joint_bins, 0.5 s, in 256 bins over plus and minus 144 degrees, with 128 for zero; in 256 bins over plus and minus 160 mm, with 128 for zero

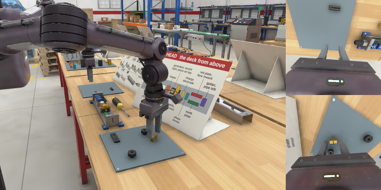R joints 105 53 -119 84 -74 11 -2, 527 -357 940, 0 0 -100, -84 -54 0, 38. L joints 127 53 -131 121 -70 13 -28, 413 244 987, 0 0 -100, 0 -100 0, 36. Torso joints 755. Base. Camera 230 -995 1329, 35 87 -34, 93 -37 0

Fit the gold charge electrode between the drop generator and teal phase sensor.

126 128 128 127 129 128 128 89 128 128 128 128 128 128 128 82 128 128 128 128
